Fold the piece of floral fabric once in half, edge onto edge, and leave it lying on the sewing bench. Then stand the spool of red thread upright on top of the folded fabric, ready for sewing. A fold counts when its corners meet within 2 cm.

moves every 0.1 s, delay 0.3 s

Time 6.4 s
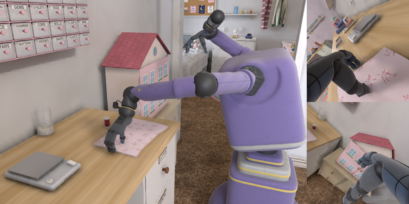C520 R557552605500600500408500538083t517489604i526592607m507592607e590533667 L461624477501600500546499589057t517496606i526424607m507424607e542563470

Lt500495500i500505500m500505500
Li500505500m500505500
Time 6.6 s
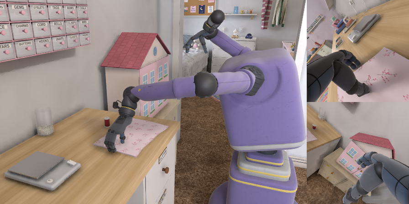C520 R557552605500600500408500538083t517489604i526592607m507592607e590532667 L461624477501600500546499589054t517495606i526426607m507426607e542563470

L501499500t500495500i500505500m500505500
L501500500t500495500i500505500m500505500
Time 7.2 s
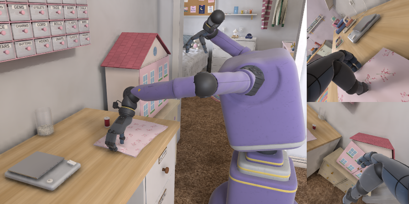C520 R557552605499600500408499538083t517489604i526592607m507592607e590532667 L461624477501600500546499589041t516492606i526435607m507435607e542563470

Lt500494500i500505500m500505500
L501501500i500505500m500505500
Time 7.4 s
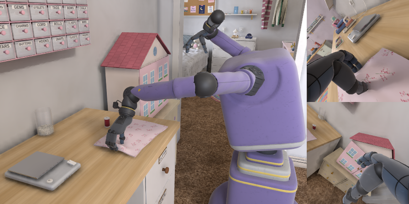C520 R557552605499600500408499538083t517489604i526592607m507592607e590532667 L461624477501600500546499589037t516490606i526438607m507438607e542563470

Lt500494500i500505500m500505500
Lt501493500i500505500m500505500
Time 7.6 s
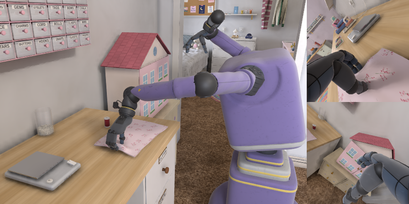C520 R557552605499600500408499538083t517489604i526592607m507592607e590532667 L461624477500600501546499589033t516490606i526441607m507441607e542563470

Lt501493500i500505500m500505500
Lt501492500i500505500m500505500
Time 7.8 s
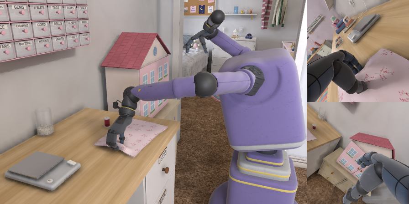C520 R557552605499600500408499538083t517489604i526592607m507592607e590532667 L461624477501600501546499589030t516489606i526443607m507443607e542563470

Lt501492500i500506500m500506500
Lt501491500i500506500m500506500
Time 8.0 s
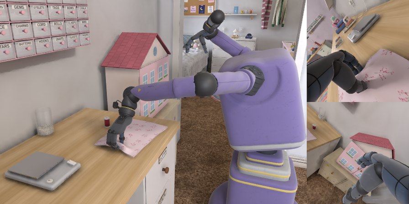C520 R557552605500600500408500538083t517489604i526592607m507592607e590532667 L461624477501600501546499589026t516488606i526446607m507446607e542563471

Lt501491500i500506500m500506500
Lt501490500i500506500m500506500
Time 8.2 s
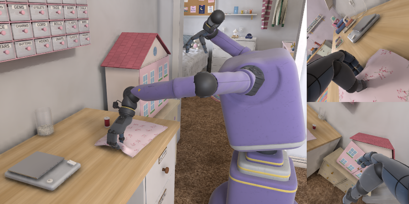C520 R557552605499600500408500538083t517489604i526592607m507592607e590532667 L461624477501600501546499589020t516485606i526450607m507450607e542563471

Lt501493499i500502499m500501499
L502501499t502485497i500507497m500504498
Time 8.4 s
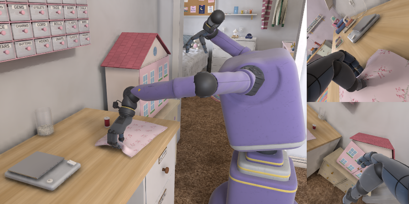C520 R557552605499600500408500538083t517489604i526592607m507592607e590532667 L461624477501600501546499589013t516483606i526454607m507454607e542563471

Lt502478494i500512494m500507497
Lt503477493i500514493m500508497
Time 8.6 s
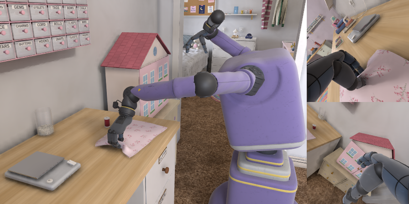C520 R557552605499600500408500538083t517489604i526592607m507592607e590533667 L461624477501600501546499589008t516480606i526457607m507457607e542563471

hold
Lm500508496
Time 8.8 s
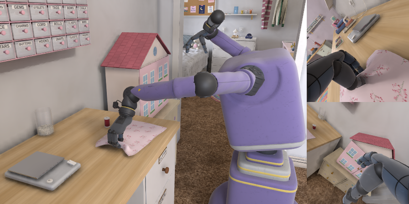C520 R557552605500600500408500538083t517489604i526592607m507592607e590533667 L461624477501600501546499589004t516477606i526457606m507457606e542563470

Lt503477492i500513492
Li500514492
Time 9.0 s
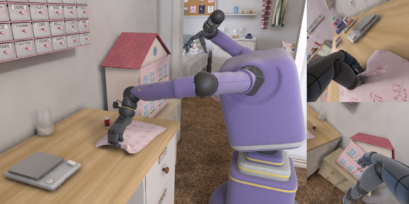C520 R557552605500600500408500538083t517489604i526592607m507592607e590533667 L461624477500600501546499589003t516477606i526458607m507458607e542563470

hold
hold
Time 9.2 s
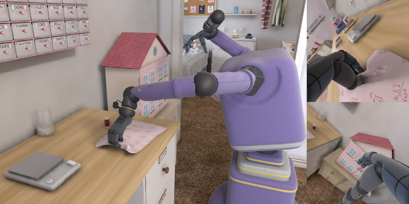C520 R557552605499600500408500538083t517489604i526592607m507592607e590532667 L461624477500600501546499589002t516476606i526459607m507458607e542563470

hold
L501494500
